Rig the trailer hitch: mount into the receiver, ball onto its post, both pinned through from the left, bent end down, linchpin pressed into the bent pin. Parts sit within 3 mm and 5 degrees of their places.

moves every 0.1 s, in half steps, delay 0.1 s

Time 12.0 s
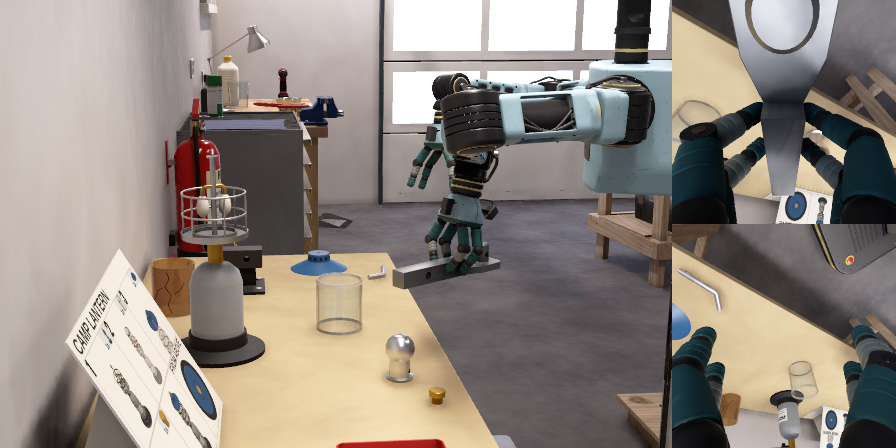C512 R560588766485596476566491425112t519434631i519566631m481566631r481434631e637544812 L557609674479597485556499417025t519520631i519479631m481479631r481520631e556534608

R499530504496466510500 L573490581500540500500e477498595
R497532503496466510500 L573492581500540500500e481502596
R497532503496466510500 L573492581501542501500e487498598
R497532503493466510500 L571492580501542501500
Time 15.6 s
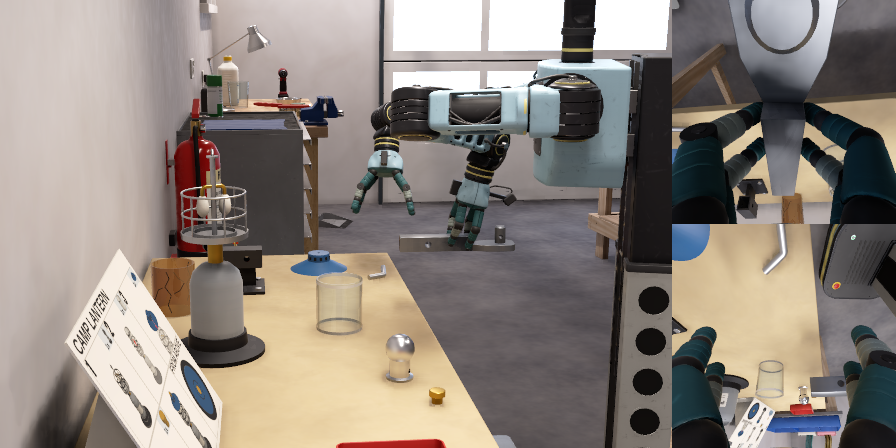C512 R527603782494591458599500486112t519434631i519566631m481566631r481434631e601551833 L565611732474597500500500400025t519520631i519479631m481479631r481520631e537538672

B562462532
B562462531
B561463531
B558465529
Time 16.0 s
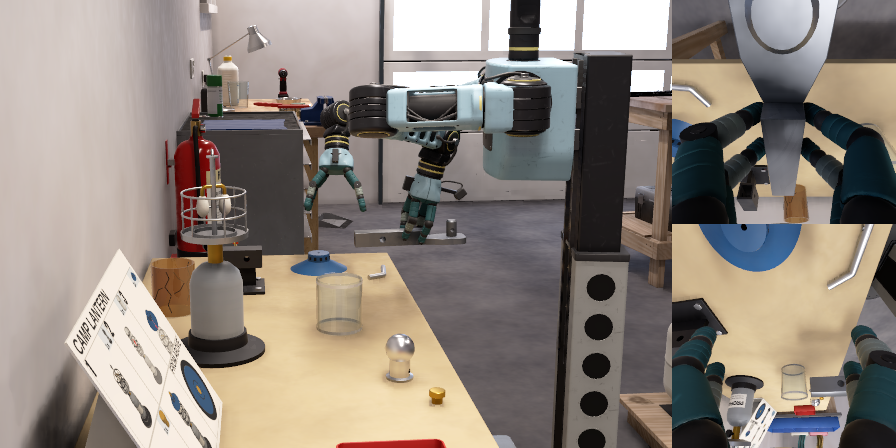C512 R498604791498591458600500495112t519434631i519566631m481566631r481434631e568551849 L541611746475597497509499400025t519520631i519479631m481479631r481520631e518538683

B554467528
B549469525
B544472523
B538476519
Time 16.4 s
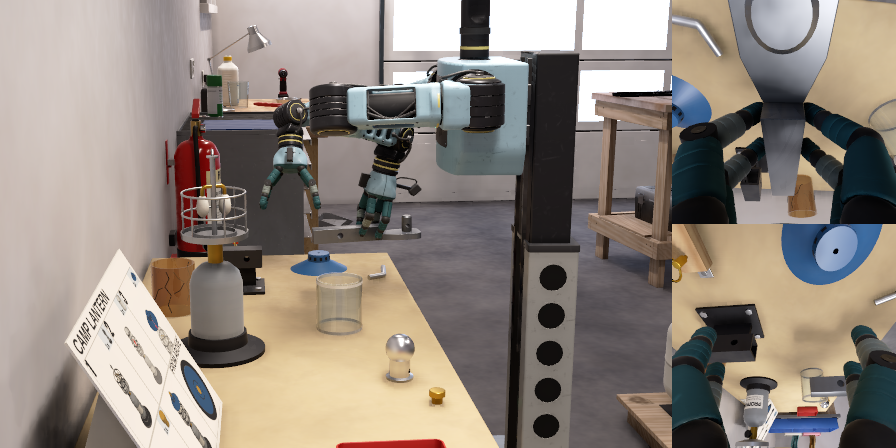C512 R472604798501591458600500503112t519434631i519566631m481566631r481434631e537551861 L518611756475597495517499401025t519520631i519479631m481479631r481520631e501538692

B530481516
L505488497 B522486512
B514491507
hold
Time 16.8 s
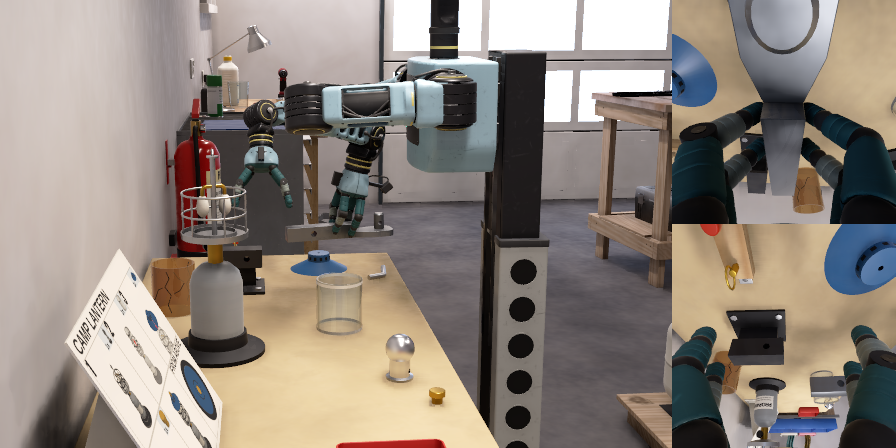C512 R456604801503591458600500508112t519434631i519566631m481566631r481434631e519551867 L505611761476597494521499402025t519520631i519479631m481479631r481520631e490538696

hold
hold
hold
hold
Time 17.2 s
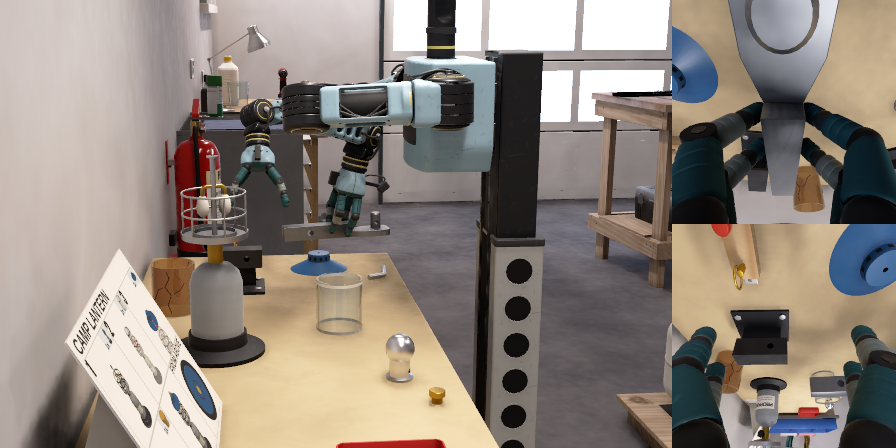C512 R455603801503591458600500508112t519434631i519566631m481566631r481434631e517551868 L504611761475597494522500402025t519520631i519479631m481479631r481520631e489538697

hold
hold
R504496498
hold
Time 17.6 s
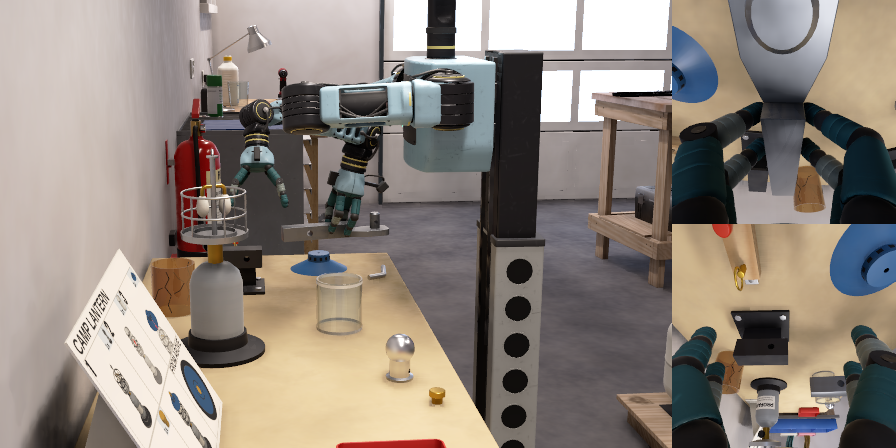C512 R455604801503591458600500508112t519434631i519566631m481566631r481434631e517551868 L503611761475597494522499402025t519520631i519479631m481479631r481520631e489538697

hold
hold
L499496501501502501500
L495506503500504503500
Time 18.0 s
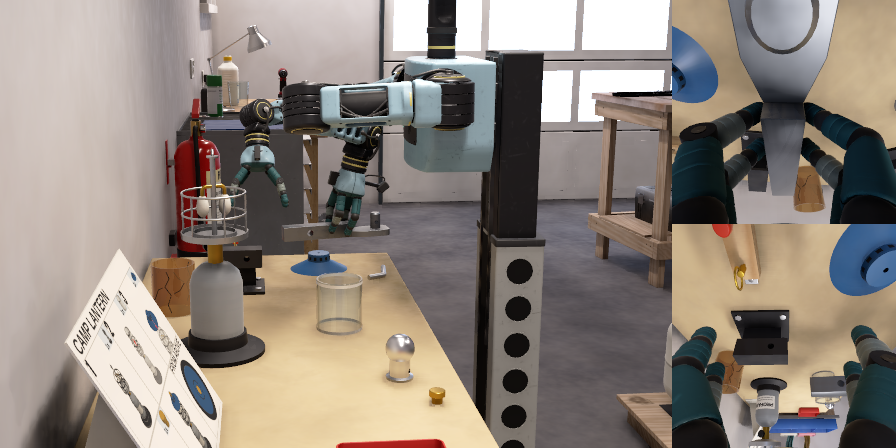C512 R455604801503591458600500508112t519434631i519566631m481566631r481434631e517551868 L503611761475597494522499402025t519520631i519479631m481479631r481520631e489538697

L486520506500508503500
L479532511502510504500
L475540513503512503500
L473542516503512503500
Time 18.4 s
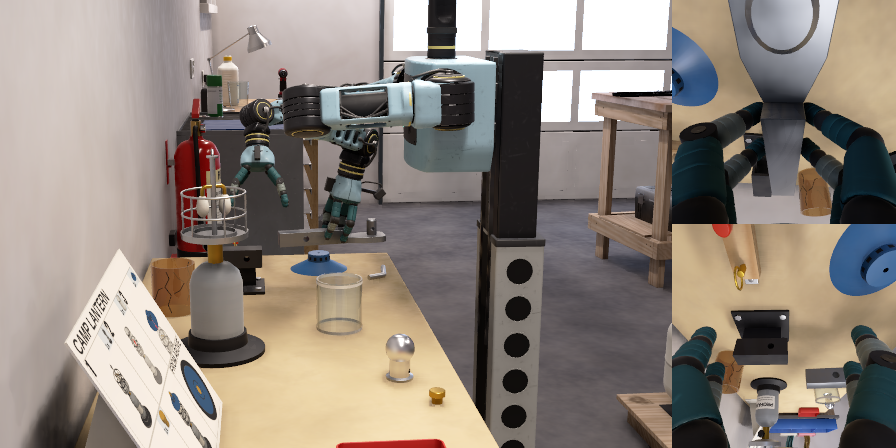C512 R455604801503591458600500508112t519434631i519566631m481566631r481434631e517551868 L501616763474596495518500402025t519520631i519479631m481479631r481520631e489539697

L474542514503512503500
L474542514502512504500
L478534513503512505500
L482526508
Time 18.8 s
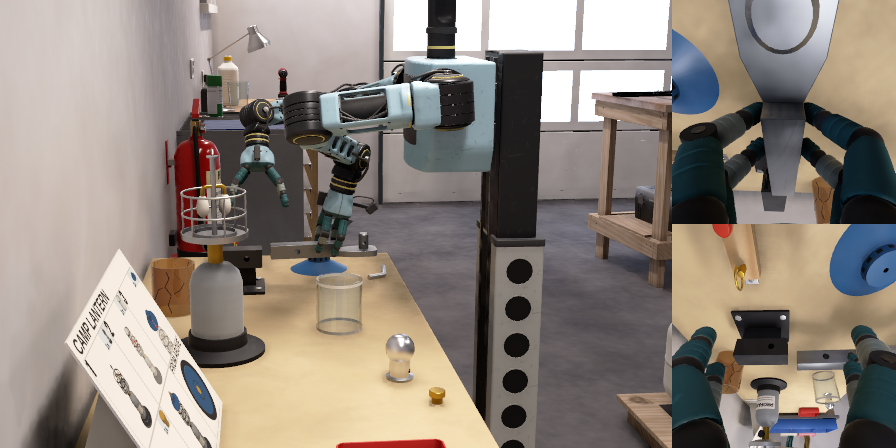C512 R455604801503591458600500508112t519434631i519566631m481566631r481434631e517551868 L496624765473596498512501401025t519520631i519479631m481479631r481520631e489542699

L490510505503506503500
L497500500
hold
hold
